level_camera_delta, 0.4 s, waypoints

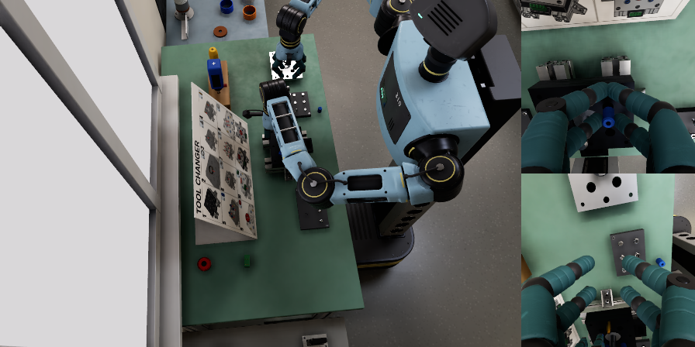R 66 1106 868, 0 100 0, 100 0 -8, 26, tips 19 -21 131, 19 21 131, -19 21 131, -19 -21 131. L 13 1166 669, 0 100 -1, -1 1 100, 0, tips 19 5 130, 19 -6 130, -19 -12 130, -19 13 130. Base. Camera 2106, -2 91 41, 100 2 0

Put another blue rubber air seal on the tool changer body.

R500500500500500500501t500500500i500501500m500500500r500500500 L501507499499500499500t500492496i500512494m500514494r500486494 B500500500
